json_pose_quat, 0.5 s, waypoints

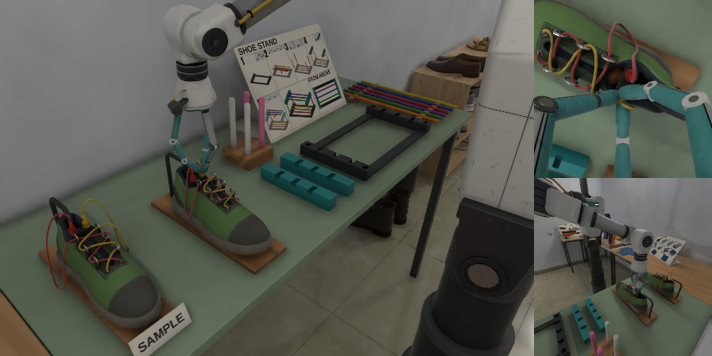R 585 -59 936, 1 0 -100, 98 -17 0, 3, tips 0 -9 201, 9 -4 198, -4 2 200. Camera -10 487 1419, 51 -67 -54, -80 -61 1
{"arm": {"position": [0.585, -0.059, 0.936], "rotation": [0.001, 0.766, 0.642, 0.002], "gripper": 0.003, "thumb": [0.000, -0.009, 0.201], "index": [0.009, -0.004, 0.198], "middle": [-0.004, 0.002, 0.200]}}

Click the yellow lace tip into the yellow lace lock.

{"arm": {"position": [0.585, -0.059, 0.935], "rotation": [0.001, 0.767, 0.642, 0.003], "gripper": 0.016, "thumb": [0.000, -0.014, 0.198], "index": [0.013, 0.007, 0.200], "middle": [-0.015, 0.006, 0.199]}}
